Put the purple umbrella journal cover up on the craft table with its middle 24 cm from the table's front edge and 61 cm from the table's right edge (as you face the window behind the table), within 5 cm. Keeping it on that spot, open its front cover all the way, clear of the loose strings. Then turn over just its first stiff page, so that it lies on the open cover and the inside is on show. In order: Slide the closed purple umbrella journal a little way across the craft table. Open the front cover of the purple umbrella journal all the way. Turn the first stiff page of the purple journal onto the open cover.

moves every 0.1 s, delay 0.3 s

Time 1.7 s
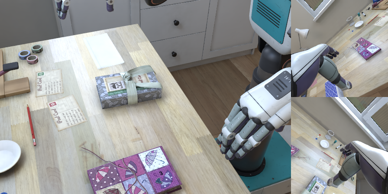C542 R464590425500600500406500465093t515490622i521603619m504605623r487605619l472601598e505601488 L546605344500600500594500535093t515510622i521397619m504395623r487394619l472398598e635605351

hold
Lt500502500i500498499m500499500
Lt500509498i500490495m500494497r500497499l500499500
Lt498518493i500480488m500485491r500491495l499494496
Lt500522487i500476482m500479485r500480487l499489492
Lt502518486i500484486m500481485r500480485l498484485
Lt500510490i500492491m500490491r500485488l498485485
Lt500504495i500498496m500494494r500495494
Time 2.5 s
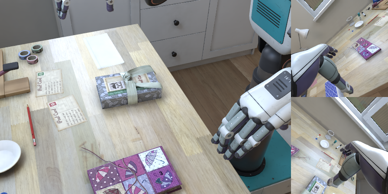C542 R464590425500600500406500465093t515490622i521603619m504605623r487605619l472601598e505601488 L546605344500600500594500534093t514523618i521381612m504385617r487388616l471395596e635605351

Lt499501498r500496495
Lt500499499i500501500m500499499r500498498l499498497
L494505502500505500500
L484512504500512500500
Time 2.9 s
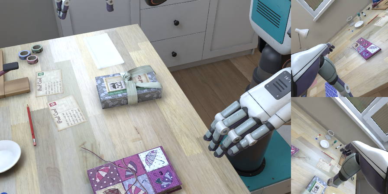C542 R464590425500600500406500465093t515490622i521603619m504605623r487605619l472601598e505601488 L546605344500600500594500534093t515537606i521370599m504369604r487370602l469378580e635605351

L477517504500517500500
L475518505500518500500
R501499501 L476518505500518500500e490490496
L476518505500518501500e481508498
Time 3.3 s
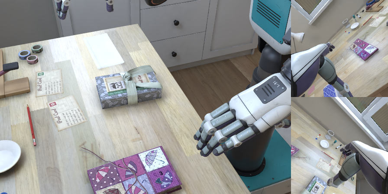C542 R464590425500600500406500465093t515490622i521603619m504605623r487605619l472601598e505601488 L540610345501600500598499519093t514535606i521371600m504369604r487369601l468377578e635602350

L475518505500518501500t501501499l500499499
L474518505500518500500
L475518505499518500500
L476518506499519501500
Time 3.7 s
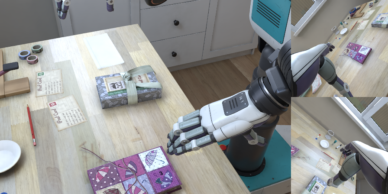C542 R464590425500600500406500465093t515490622i521603619m504605623r487605619l472601598e505601488 L530618347501600500600499492093t514535606i521371600m504369604r487369601l468377578e626604349

L476518506500518500500
L476518505500518500500l500500501
L475518505500518500500t500501499i500499499m500499499r500499499l500500499
L476518505500518500500
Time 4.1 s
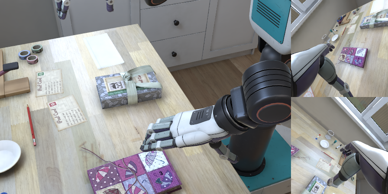C542 R464590425500600500406500465093t515490622i521603619m504605623r487605619l472601598e505601488 L520626349501600499595499468093t515535606i521371600m504369604r487369601l468376577e615611350

L476518506499518500500
L476518506499518500500
L476518505499518500500
L476518505500518500500
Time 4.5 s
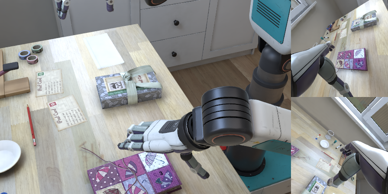C542 R464590425500600500406500465093t515490622i521603619m504605623r487605619l472601598e505601488 L509634351502600499582498443093t515536606i521370599m504368603r487368600l468376577e600616353

L476518505500518500500t500501499
L476518505499517500500
L476518505499517500500
L476518505499518500500
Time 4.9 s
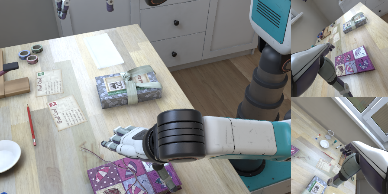C542 R464590425500600500406500465093t515490622i521603619m504605623r487605619l472601598e505601488 L497643353502600499561498421093t514536606i521370599m504368603r487368600l468376577e580616360

L482512504499514501500
L493505502
hold
hold
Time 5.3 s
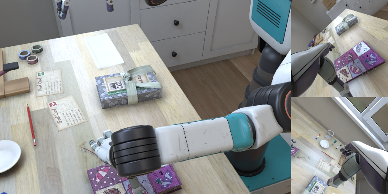C542 R464590425500600500406500465093t515490622i521603619m504605623r487605619l472601598e505601488 L487650355501600498539498408093t514536605i521370599m504368603r487368600l468376577e563610368

L501501502
L506510509
L513519516
L516524518
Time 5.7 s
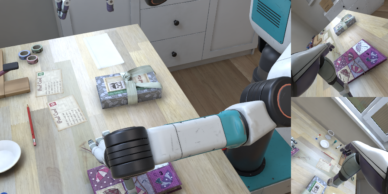C542 R464590425500600500406500465093t515490622i521603619m504605623r487605619l472601598e505601488 L487651355501600497539497408093t514536605i521370599m504368603r487368600l468376577e564610368

L514524516501499500500
L509522511
L505521507
L503520504500500500500
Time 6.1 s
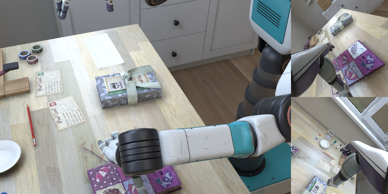C542 R464590425500600500406500465093t515490622i521603619m504605623r487605619l472601598e505601488 L492659362501600497539497408093t514536605i521370599m504368603r487368600l468376577e571619367

L501519501
L500511500
hold
hold
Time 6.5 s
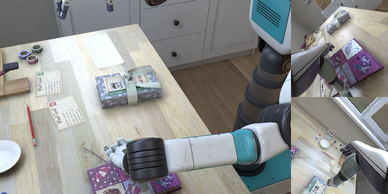C542 R464590425500600500406500465093t515490622i521603619m504605623r487605619l472601598e505601488 L494669364501600498540498408093t514536605i521370599m504368603r487368600l468376577e575625367

Lt501499501i500502502m500502502r500503502l501501502
L501500500t501495504i500505505m500505505r500507506l502504506
Lt501492507i500508508m500508508r500509508l502506508
Lt500491509i500510509m500510509r500511509l503508509
L500499500t500489507i500511508m500511508r500511508l502509509
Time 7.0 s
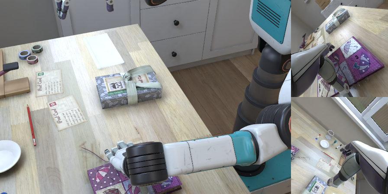C542 R464590425500600500406500465093t515490622i521603619m504605623r487605619l472601598e505601488 L494670364501600498540498408093t515536606i521371600m504369604r487369601l468377578e575626368

Lt500490505i500511508m500511508r500511508l501510509
Lt500495503i500503501m500502500r500501501l500505505
Lt500493505i500505502m500502500r500503502l500503503
Lt500491505i500506502m500503500r500505503
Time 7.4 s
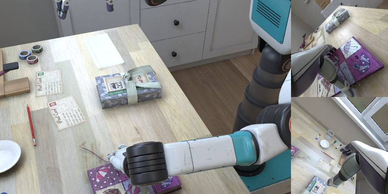C542 R464590425500600500406500465093t515490622i521603619m504605623r487605619l472601598e505601488 L494670364501600498540498408093t515528613i521381609m504380614r487380611l471387589e575626368

Lr500504502
Lr500505503
Lt499492503r500506503
hold
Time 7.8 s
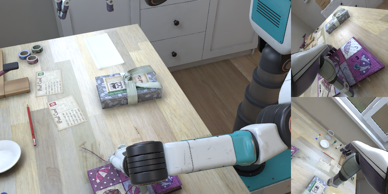C542 R464590425500600500406500465093t515490622i521603619m504605623r487605619l472601598e505601488 L494670364501600498540498408093t516525615i521382610m504381614r487381612l471391593e575626368

Lt499490504i500507503m500504501l500501500
Lt499489505i500508504
L501501500499499499500
L500500503499495499500
L499499507500491499500
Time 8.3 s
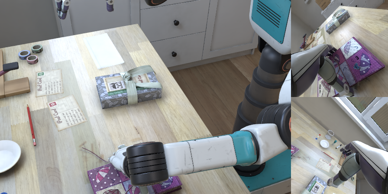C542 R464590425500600500406500465093t515490622i521603619m504605623r487605619l472601598e505601488 L494670364500600498540498408093t516524615i521383610m504382615r487382612l471392594e575626368

L498499510500487500500
L497499512499484500500
L498499513500482500500
L498499513500481500500e517508496
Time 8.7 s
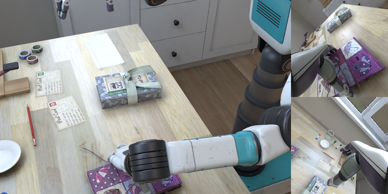C542 R464590425500600500406500465093t515490622i521603619m504605623r487605619l472601598e505601488 L494670366501600499548498412093t514524616i522383611m504382615r488382612l471393594e579629367

L498499513500481500500
L498499513500482500500
L498499513500482500500
L498499512500481500500
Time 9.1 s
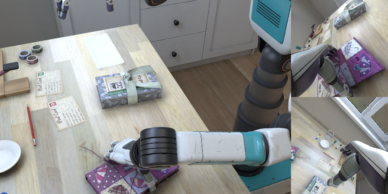C542 R464590425500600500406500465093t515490622i521603619m504605623r487605619l472601598e505601488 L493670372502600498569498428093t514524616i522383611m504382615r487382613l471393594e586633366

L498499512500481500500
L498499513500482500500
L498499513500482500500
L498500513500481500500
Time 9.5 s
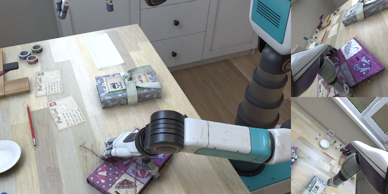C542 R464590425500600500406500465093t515490622i521603619m504605623r487605619l472601598e505601488 L492670376502600499585498447093t514524616i522383611m504382615r487382613l471393594e589635367

L498500513500481500500
L498500513500482499500
L498500513500482499500
L498500513500482500500
